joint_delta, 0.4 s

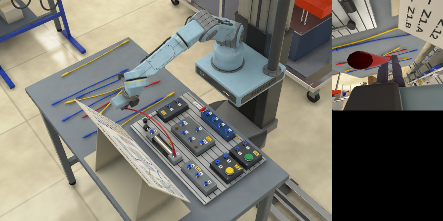R joints -30 46 -33 74 -16 68 -106, 688 65 139, 17 -34 -92, 99 8 15, 9. Torso joints 455. Base. Camera 1206 1144 1398, -37 -56 -74, -80 60 -5

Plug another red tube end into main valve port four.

R498456510557546537555491
